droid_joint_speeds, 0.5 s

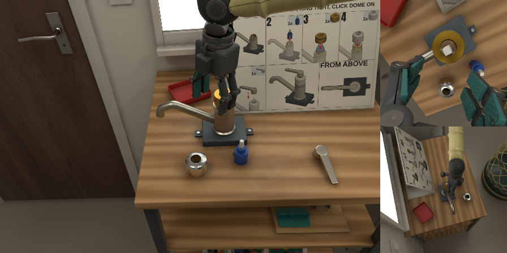R joints 124 22 61 89 122 73 121, 800 0 1003, 6 6 -100, -91 -41 -8, 72. Torso joints 505. Camera 272 209 1450, 70 -19 -69, -33 -94 -7

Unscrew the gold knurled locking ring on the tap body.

[0.03, -0.07, -0.20, -0.20, 0.17, 0.11, 0.81, 0.36, 0.000]
